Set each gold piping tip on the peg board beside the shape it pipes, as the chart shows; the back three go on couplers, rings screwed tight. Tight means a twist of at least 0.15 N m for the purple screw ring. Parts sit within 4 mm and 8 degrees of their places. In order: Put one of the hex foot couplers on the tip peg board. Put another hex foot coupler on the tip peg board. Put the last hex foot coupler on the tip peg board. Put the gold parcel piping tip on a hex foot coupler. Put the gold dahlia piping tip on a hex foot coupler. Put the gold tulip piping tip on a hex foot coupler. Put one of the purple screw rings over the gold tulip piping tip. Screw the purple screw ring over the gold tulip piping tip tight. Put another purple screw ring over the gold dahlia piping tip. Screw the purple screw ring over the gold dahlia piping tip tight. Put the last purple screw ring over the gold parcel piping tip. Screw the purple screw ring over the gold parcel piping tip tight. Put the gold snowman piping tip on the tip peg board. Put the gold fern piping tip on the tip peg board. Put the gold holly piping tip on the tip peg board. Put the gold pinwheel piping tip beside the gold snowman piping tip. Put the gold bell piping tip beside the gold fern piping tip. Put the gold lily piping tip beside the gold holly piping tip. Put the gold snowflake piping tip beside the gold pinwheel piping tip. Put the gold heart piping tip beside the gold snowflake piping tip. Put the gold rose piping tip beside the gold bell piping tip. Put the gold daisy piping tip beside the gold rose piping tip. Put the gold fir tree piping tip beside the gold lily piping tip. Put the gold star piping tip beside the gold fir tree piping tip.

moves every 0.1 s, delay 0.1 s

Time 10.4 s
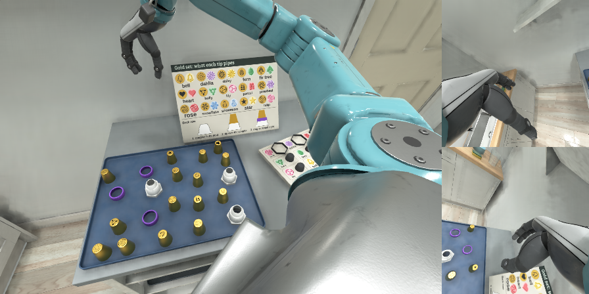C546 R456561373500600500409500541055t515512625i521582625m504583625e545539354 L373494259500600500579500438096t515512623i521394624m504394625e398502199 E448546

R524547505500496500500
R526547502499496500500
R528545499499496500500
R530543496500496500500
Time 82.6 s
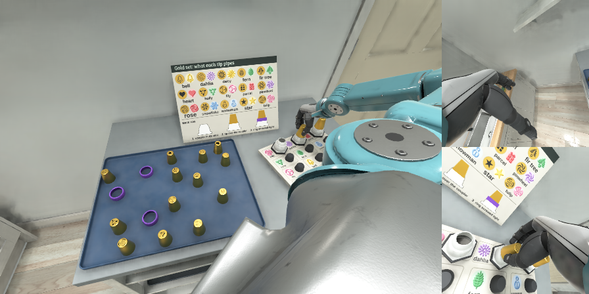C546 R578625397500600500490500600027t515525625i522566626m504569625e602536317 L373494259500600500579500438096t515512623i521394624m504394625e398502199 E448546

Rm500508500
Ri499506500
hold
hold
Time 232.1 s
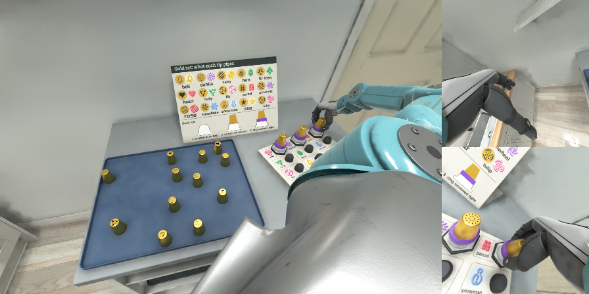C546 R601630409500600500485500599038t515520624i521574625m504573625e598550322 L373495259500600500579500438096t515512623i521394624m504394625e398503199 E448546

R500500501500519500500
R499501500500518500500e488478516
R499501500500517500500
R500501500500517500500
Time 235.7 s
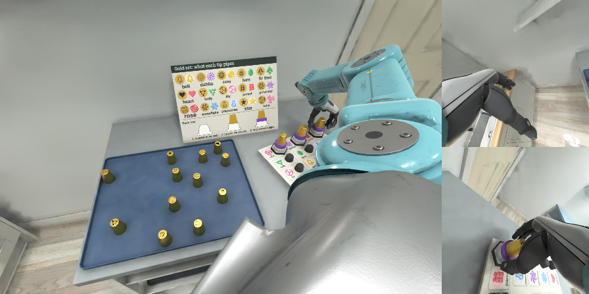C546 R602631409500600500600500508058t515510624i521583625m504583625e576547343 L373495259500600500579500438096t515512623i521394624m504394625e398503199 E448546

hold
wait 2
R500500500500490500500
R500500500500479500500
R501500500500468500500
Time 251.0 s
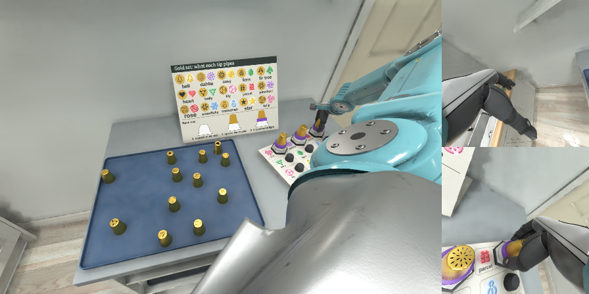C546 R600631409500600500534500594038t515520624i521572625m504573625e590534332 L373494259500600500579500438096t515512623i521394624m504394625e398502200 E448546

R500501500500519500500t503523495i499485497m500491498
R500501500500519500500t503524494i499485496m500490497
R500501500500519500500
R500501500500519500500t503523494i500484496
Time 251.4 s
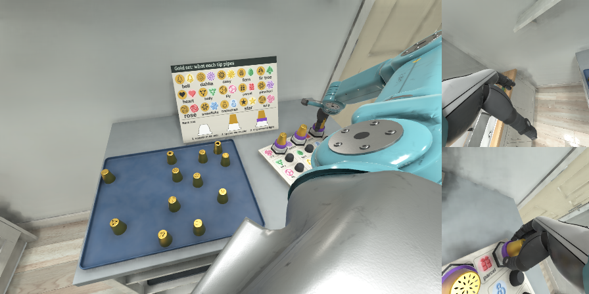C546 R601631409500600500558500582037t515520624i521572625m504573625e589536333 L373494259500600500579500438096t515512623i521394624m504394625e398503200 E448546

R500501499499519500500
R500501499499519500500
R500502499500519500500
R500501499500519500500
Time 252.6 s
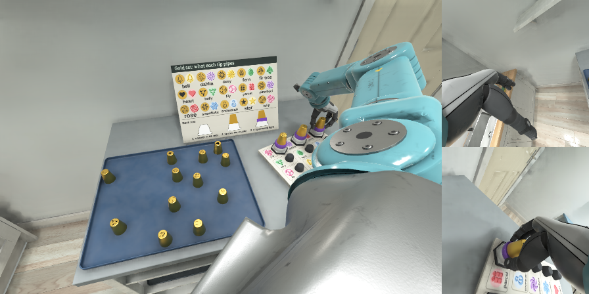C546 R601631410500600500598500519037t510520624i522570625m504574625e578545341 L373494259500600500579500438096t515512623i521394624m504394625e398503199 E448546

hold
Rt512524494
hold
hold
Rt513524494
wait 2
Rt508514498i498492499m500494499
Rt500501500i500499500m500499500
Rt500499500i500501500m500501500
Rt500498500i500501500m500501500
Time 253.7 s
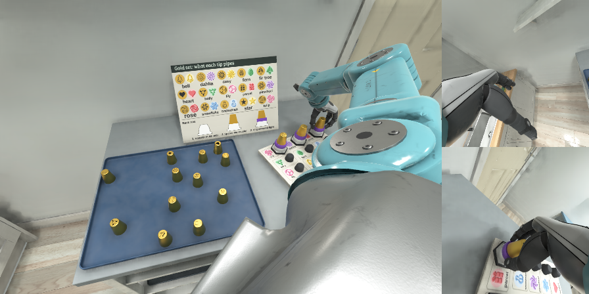C546 R601631410501600500598499518038t511519624i522571625m504574626e578546342 L373494259500600500579500438096t515512623i521394624m504394625e398503200 E448546

Rt501498500i500502500m500502500
Rt500498500i500502500m500502500
Rt502493500i499509500m500508500
Rt503494500i498510499m500506499
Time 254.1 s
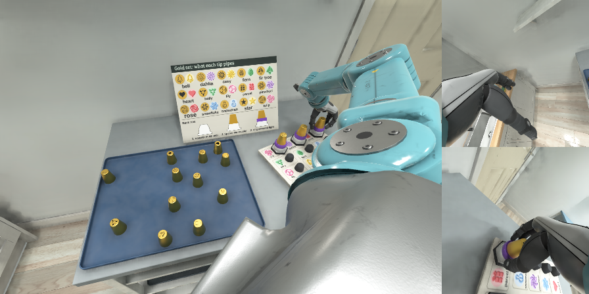C546 R601631409500600500599500517044t511517624i523575626m504577626e578546342 L373494259500600500579500438096t515512623i521394624m504394625e398502200 E448546

hold
Rt502498500i499503500
Rt502500500i500500501
hold
Ri500499500
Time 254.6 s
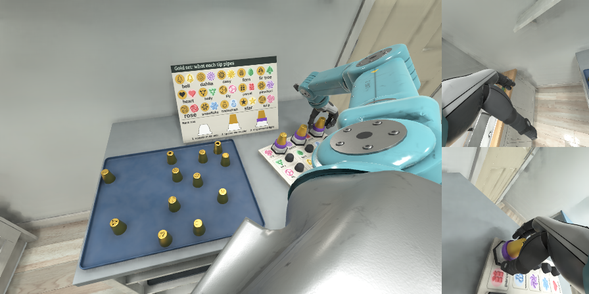C546 R601631409500600500599500517056t515511624i521583626m504582625e578546342 L373494259500600500579500438096t515512623i521394624m504394625e398503200 E448546

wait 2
R500495500
R500488500
R500481499
R500475499
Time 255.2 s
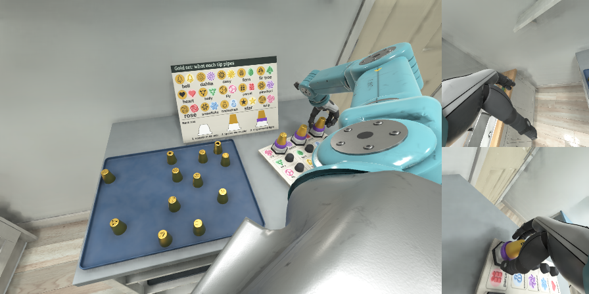C546 R601628409500600500599500517056t515512624i521582625m504582625e580543340 L373494259500600500579500438096t515512623i521394624m504394625e398502199 E448546

R500472499
R498472500500499500500
R490479500500495500500
R481487499500491500500
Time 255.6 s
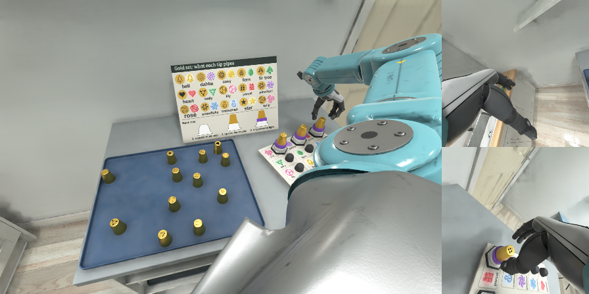C546 R600616409500600500598500518056t515512624i521583625m504582625e585539337 L373494259500600500579500438096t515512623i521394624m504394625e398502200 E448546

R474493498500487501500
R469496498500484501500
R467499499500483500500
R466501499500482500500
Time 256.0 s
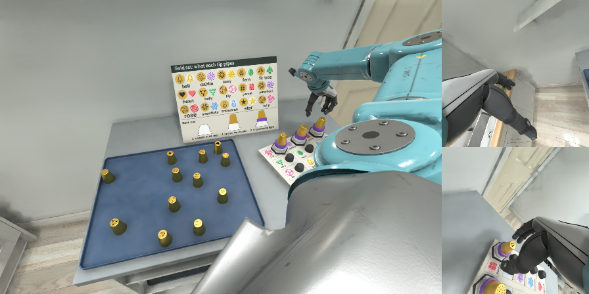C546 R591613408500600500594500535056t515512624i521583625m504582625e587536335 L373494259500600500579500438096t515512623i521394624m504394625e398503200 E448546

R466502498500482500500
R466501496500482500500
R465501495499482501500
R466502495499482501500
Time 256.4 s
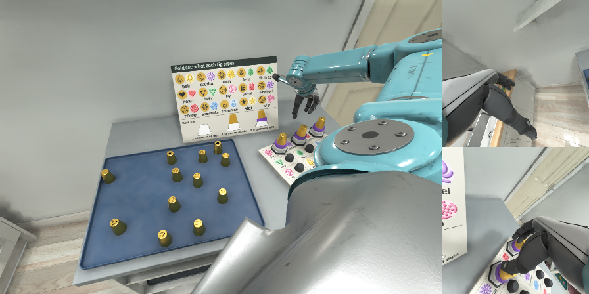C546 R574614407501600500579499561056t515512624i521583625m504582625e588535334 L373494259500600500579500438096t515512623i521394624m504394625e398502200 E448546

R467503495500481500500
R467503495500481500500
R468502494500482501500
R469502493500482501500
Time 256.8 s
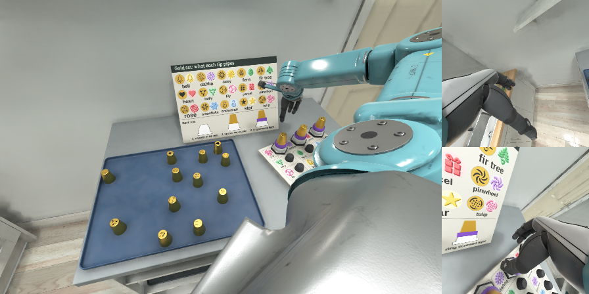C546 R562615406501600500562499578056t515512624i521583625m504582625e588535334 L373494259500600500579500438096t515512623i521394624m504394625e398503200 E448546

R470502493500482500500
R470502493500482500500
R470503492500482500500
R471503491500482501500
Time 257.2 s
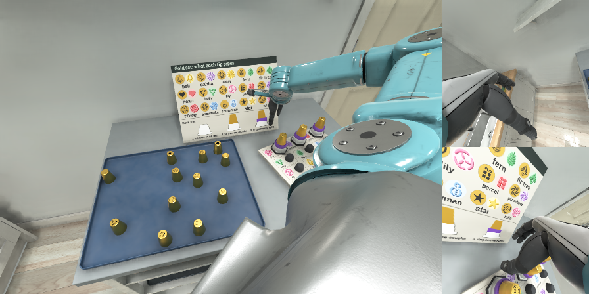C546 R547616402501600500536499593056t515512624i521583625m504582625e587535335 L373494259500600500579500438096t515512623i521394624m504394625e398503200 E448546

R473503489499482501500
R474503488499481500500
R474504487500482500500
R474503487500482500500
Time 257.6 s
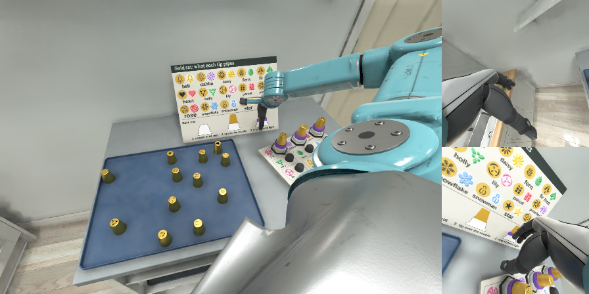C546 R535617397500600500509500600056t515512624i521583625m504582625e586536336 L373494259500600500579500438096t515512623i521394624m504394625e398503200 E448546

R475503486500482501500
R477503486500482501500e501504500
R478504485500482500500
R477503484500481500500
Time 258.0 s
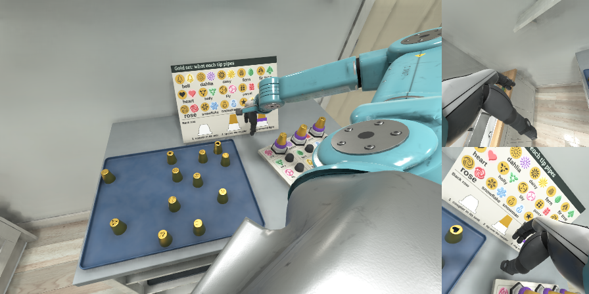C546 R524618392500600500483500599056t515512624i521583625m504582625e586537336 L373494259500600500579500438096t515512623i521394624m504394625e398503200 E448546

R477503482500481500500
R478503481500482500500
R479503480499482500500
R480502480499482501500
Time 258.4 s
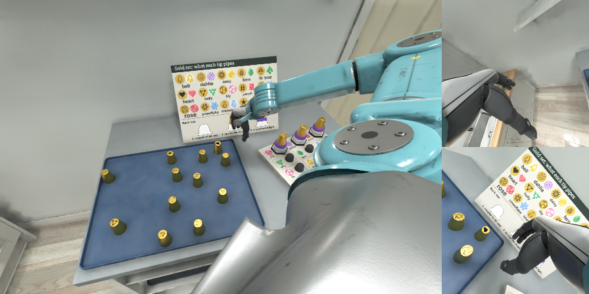C546 R515620384501600500457500590056t515512624i521583625m504582625e585538337 L373494259500600500579500438096t515512623i521394624m504394625e398503200 E448546

R482502479500482501500
R483503478500482500500
R483503477499482500500
R483502475499482500500
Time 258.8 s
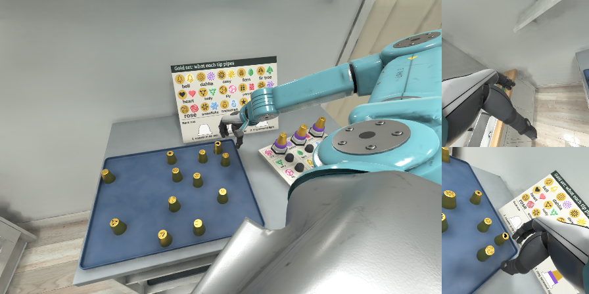C546 R507621375500600500434500575056t515512624i521583625m504582625e584538337 L373494259500600500579500438096t515512623i521394624m504394625e398503200 E448546

R484502474500482500500
R486504474500482500500
R487504473500481500500
R487502472500481500500
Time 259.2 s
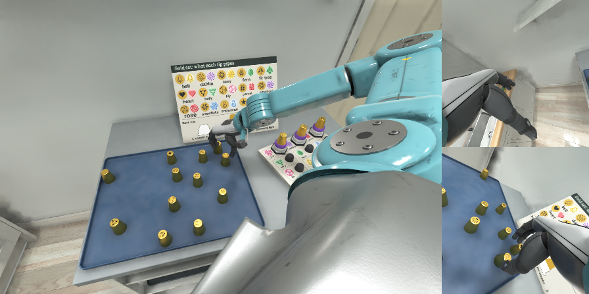C546 R500622364501600500416500555056t515512624i521583625m504582625e583539338 L373494259500600500579500438096t515512623i521394624m504394625e398503200 E448546

R488502471499482500500
R489502471499482500500
R490502471500482500500
R490502470500482501500
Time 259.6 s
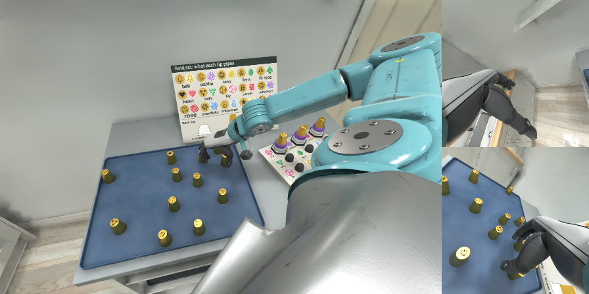C546 R495623351501600500405500530056t515512624i521583625m504582625e582540339 L373494259500600500579500438096t515512623i521394624m504394625e398503200 E448546

R490503469499482500500
R490502469499482500500
R491502469500482500500
R491502468500482500500
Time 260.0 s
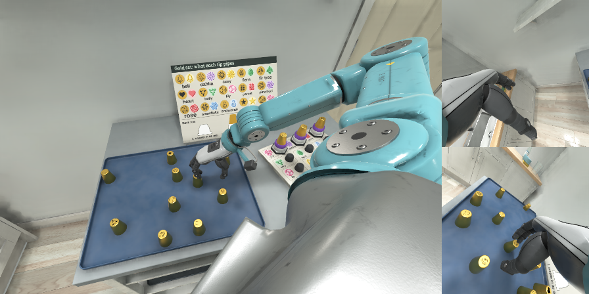C546 R491624340500600500400500507056t515512624i521583625m504582625e580542341 L373494259500600500579500438096t515512623i521394624m504394625e398503200 E448546

R492501467500481500500
R493500467499481500500
R493501466499482500500
R492502467500483500500
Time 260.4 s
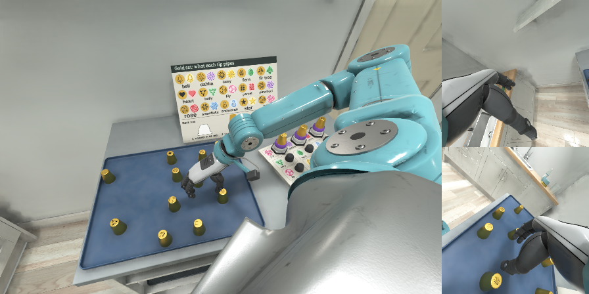C546 R488624324500600500403500476056t515512624i521583625m504582625e575547344 L373494259500600500579500438096t515512623i521394624m504394625e398502200 E448546

R493503470500485500500
R494504476500487500500
R496505480499489500500
R497507483499491500500
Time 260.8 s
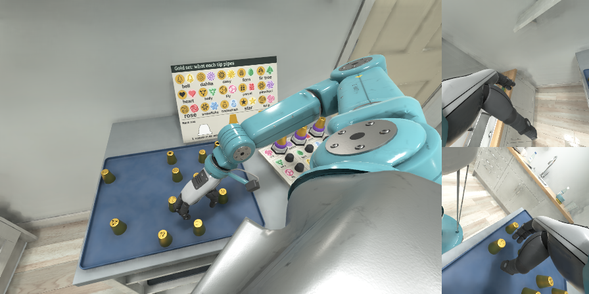C546 R485625313500600501409500458056t515512624i521583625m504582625e570552345 L373494259500600500579500438096t515512623i521394624m504394625e398503200 E448546

R498513489500494500500e489508504
R499519495
R500519499500499500500
R501516500
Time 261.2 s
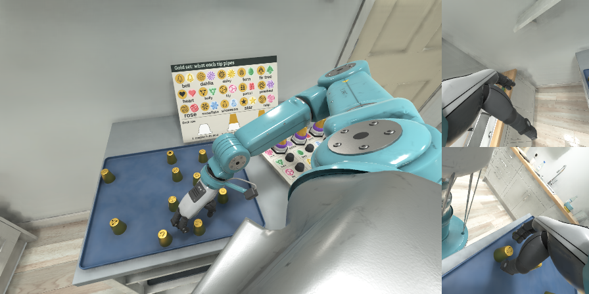C546 R484630308500600500414500449056t515512624i521583625m504582625e566555347 L373494259500600500579500438096t515512623i521394624m504394625e398502200 E448546

R501512499
R500510499
R500506500
hold
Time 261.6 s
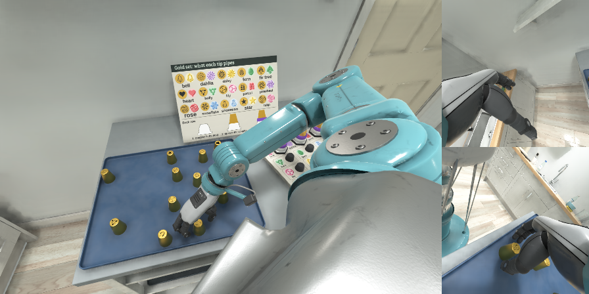C546 R484636308500600500414500449056t515512624i521583625m504582625e565558346 L373494259500600500579500438096t515512623i521394624m504394625e398502200 E448546

hold
R500500500t500503500i500497500m500498500
Rt500505500i500495500m500495500
Ri500495500
Rt500505500i500495500m500495500
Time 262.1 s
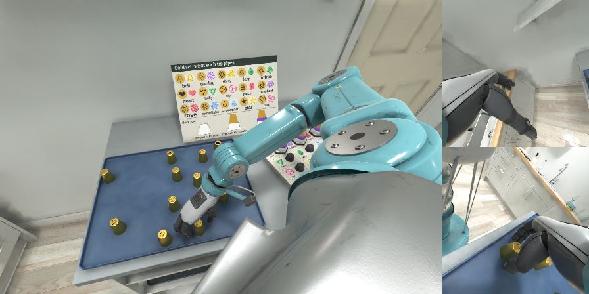C546 R484636308500600500414500449050t515515624i521579625m504580625e564558346 L373494259500600500579500438096t515512623i521394624m504394625e398502200 E448546

Rt500504500i500495500m500496500
Rt500504500i500495500m500496500
Rt500503500i500495500m500496500
Rt500503500i500495500m500496500
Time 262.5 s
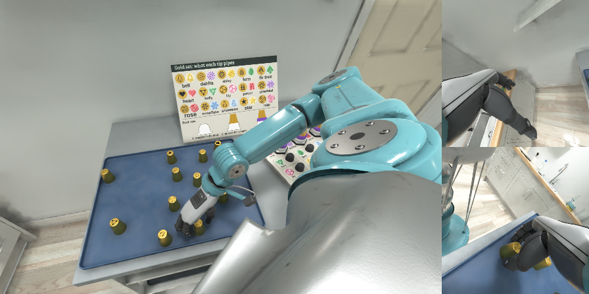C546 R484636308500600500414500449040t515519624i521573625m504574625e564558346 L373494259500600500579500438096t515512623i521394624m504394625e398502200 E448546

Rt500503500i500495500m500496500
Rt500504500i500495500m500496500
Ri500495500m500496500
Rt500504500i500495500m500496500
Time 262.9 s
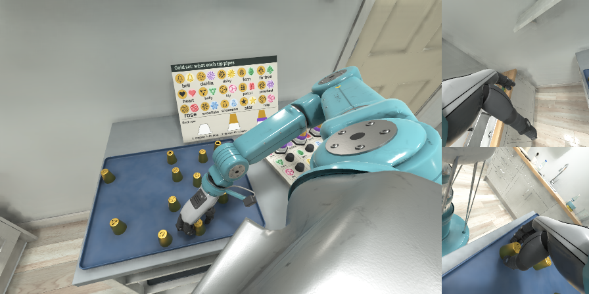C546 R484636308500600500414500449031t515523624i521567625m504570625e564558346 L373494259500600500579500438096t515512623i521394624m504394625e398502200 E448546

Rt500504500i500495500m500496500
Ri500495500m500496500
Rt500499500i500500499m500496500
Ri500500499m500496500
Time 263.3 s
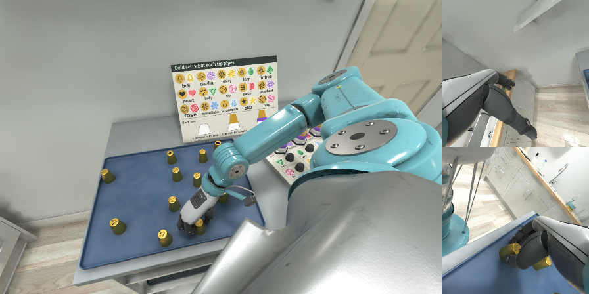C546 R484636308500600500414500449025t515524624i521564626m504565625e564558346 L373494259500600500579500438096t515512623i521394624m504394625e398502200 E448546

Rt500502500i500497499m500501500
Rt500508499i500494500m500501500
Rt501512498i500492499m500499500
Rt501512497m500497499
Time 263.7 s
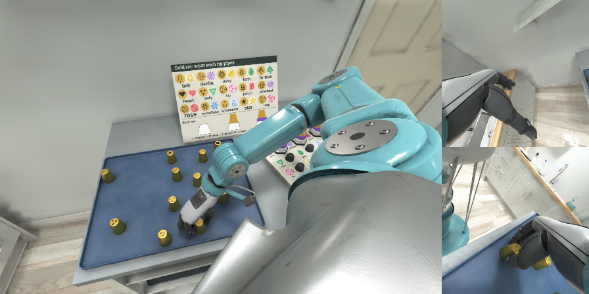C546 R484636308500600500414500449024t515525625i521563626m504565625e564558346 L373494259500600500579500438096t515512623i521394624m504394625e398502200 E448546

R500498500i499491498m500496499
R500493500t501511497i499491497
R500485500t501511498
R500479500t501512498
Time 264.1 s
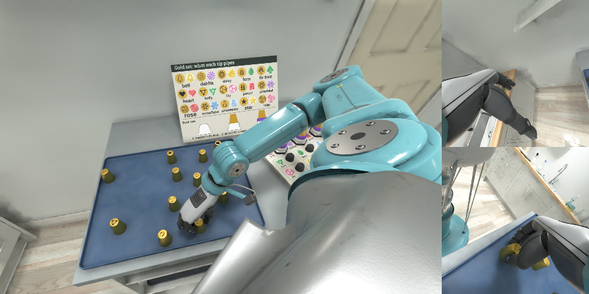C546 R485633308500600500414500449022t515525624i521562626m504564625e565556346 L373494259500600500579500438096t515512623i521394624m504394625e398502200 E448546

R501477503500501500500
R503478507500504500500t502513497
R506483515500507500500
R508489523500511500500i499491497
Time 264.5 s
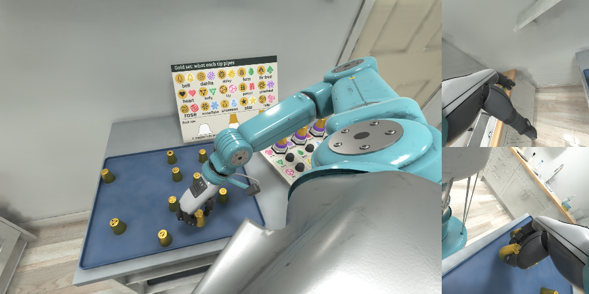C546 R485625310500600500412500453022t515525625i521562626m504564625e568552346 L373494259500600500579500438096t515512623i521394624m504394625e398502200 E448546

R510493529500514500500t502513497
R513496533500516500500
R515498535500517500500
R515499535500518500500
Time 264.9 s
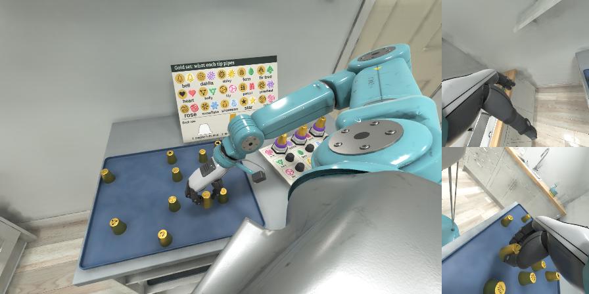C546 R490622323500600500404500472022t515526625i521562626m504564625e576545343 L373494259500600500579500438096t515512623i521394624m504394625e398502200 E448546

R514498535500518500500
R515497535500518500500
R516497534500518500500
R516497534500517499500
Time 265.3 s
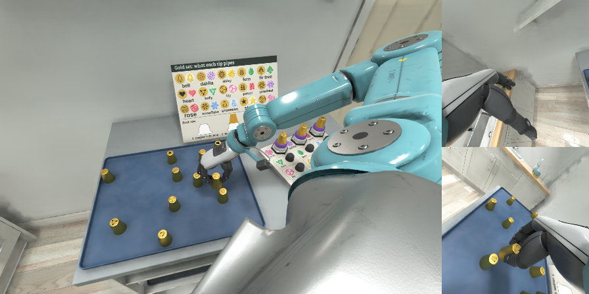C546 R497621339500600500400500502022t515526625i521562626m504564625e584538337 L373494259500600500579500438096t515512623i521394624m504394625e398502200 E448546

R516496533500517499500
R517495531501518500500
R517495530501518500500
R518496529500518500500
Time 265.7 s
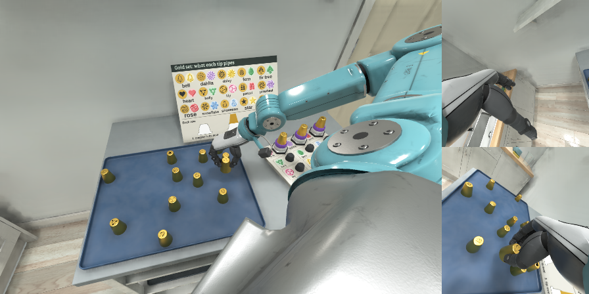C546 R504619351500600500403500524022t515526625i521562626m504564625e587534335 L373494259500600500579500438096t515512623i521394624m504394625e398502200 E448546

R519496529500518500500
R520496528500518500500e509497491
R521495528501518500500
R522494526501517500500
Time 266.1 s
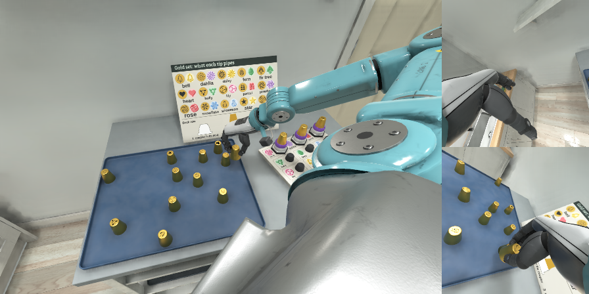C546 R512618363500600499413500549022t515526625i521562626m504564625e591532331 L373494259500600500579500438096t515512623i521394624m504394625e398502200 E448546

R523495524500517500500
R524495523500518500500
R525495522500518499500
R526496521500517499500
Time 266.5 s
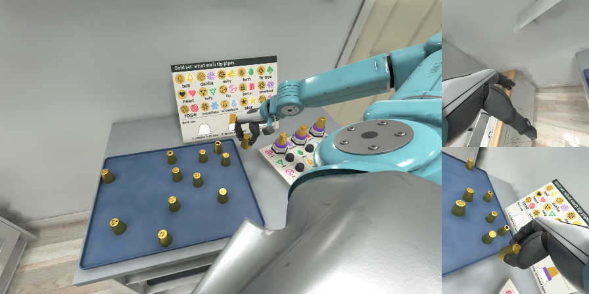C546 R522616374500600500429500570022t515526625i521562626m504564625e594530327 L373494259500600500579500438096t515512623i521394624m504394625e398502200 E448546

R527496520501518500500
R527495518501518500500e508501490
R528494517500518500500
R528495516500517500500
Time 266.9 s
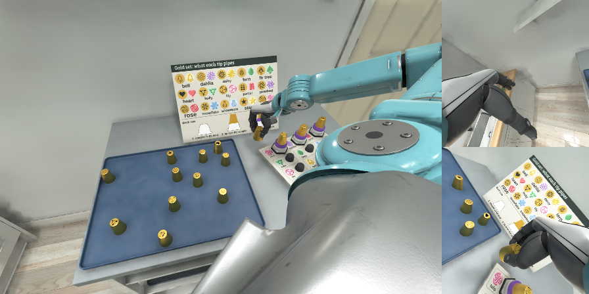C546 R533613382500600500449500586022t515526625i521562626m504564625e597529324 L373494259500600500579500438096t515512623i521394624m504394625e398502200 E448546

R529495515500517500500
R530495513500518500500
R532495512500518499500
R533496512500518499500
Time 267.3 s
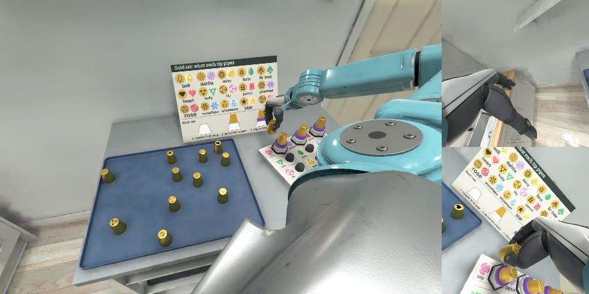C546 R548611389500600500477500597022t515526625i521562626m504564625e599528319 L373494259500600500579500438096t515512623i521394624m504394625e398502200 E448546

R533496510500518500500
R534495508501518500500
R534495506501517500500e506501491
R535496506500517499500
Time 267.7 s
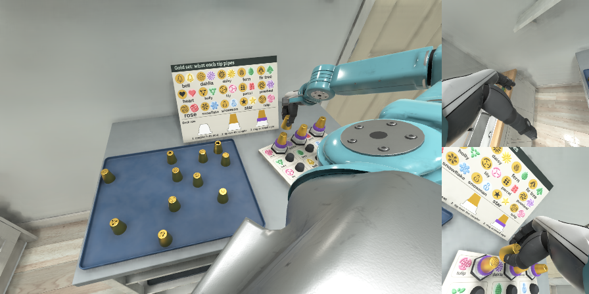C546 R563609393500600500503500600022t515526625i521562626m504564625e602528316 L373494259500600500579500438096t515512623i521394624m504394625e398502200 E448546

R535496506500518500500
R536497506500518500500
R537497505500518500500
R537497504500517499500
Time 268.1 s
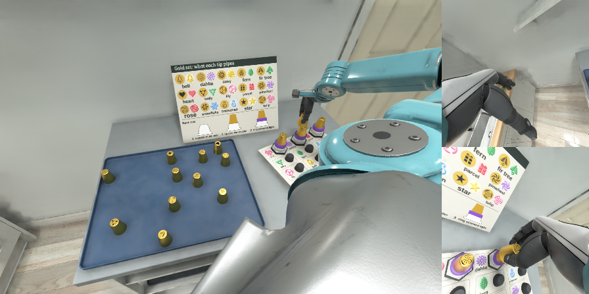C546 R576608395500600500526500597022t515526625i521562626m504564625e603528314 L373494259500600500579500438096t515512623i521394624m504394625e398503199 E448546

R538498503500517499500
R538498502500518500500
R537499503500518500500t501513497i500490497e501503498
R535500503500516500500
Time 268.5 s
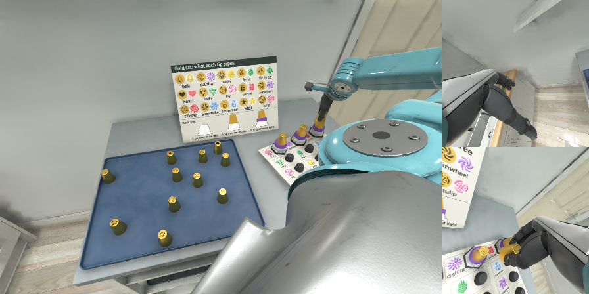C546 R592607396500600500550500586022t515526625i521562626m504564625e603527313 L373494259500600500579500438096t515512623i521394624m504394625e398502199 E448546

R530501503500514499500
R525502502500512499500
R520506501500509499500
R516511500500507500500
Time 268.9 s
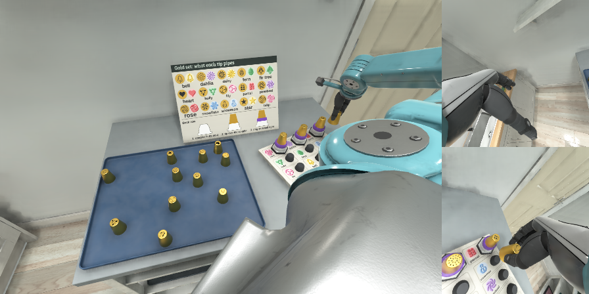C546 R605608397500600500566500575022t515526624i521562626m504564625e603528313 L373494259500600500579500438096t515512623i521394624m504394625e398502200 E448546

R510517500500504500500
R505522500
R502524500
R500524500
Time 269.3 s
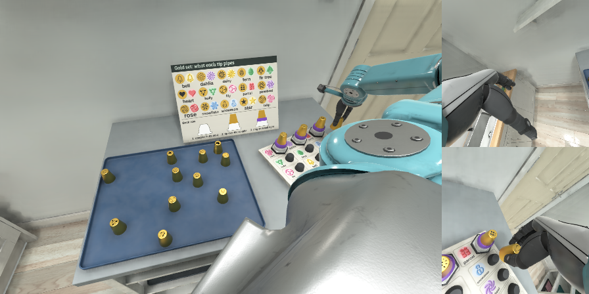C546 R608616397500600500570500572022t515526624i521562626m504564625e602530316 L373494259500600500579500438096t515512623i521394624m504394625e398502200 E448546

R499524500
R499524500
R499521500
R500517499
